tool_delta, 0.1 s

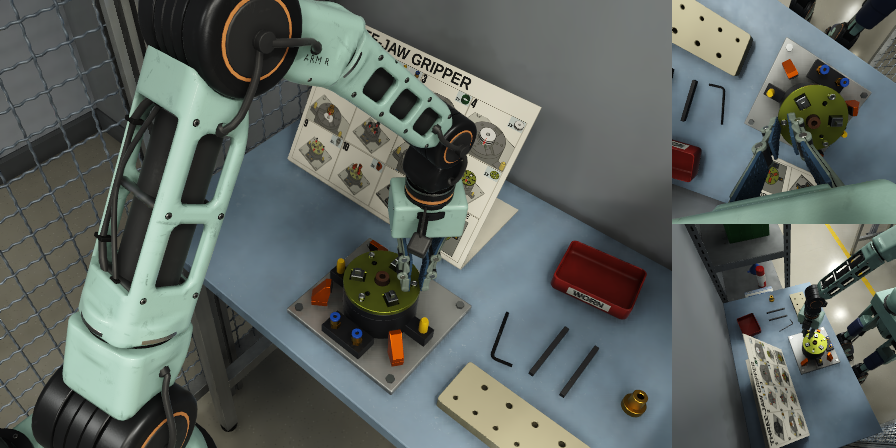R 124 760 584, 0 100 0, -100 0 -4, 16. Base. Camera 867, 0 74 67, 100 -1 0

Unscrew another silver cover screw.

R500500500500500542500 B500500500
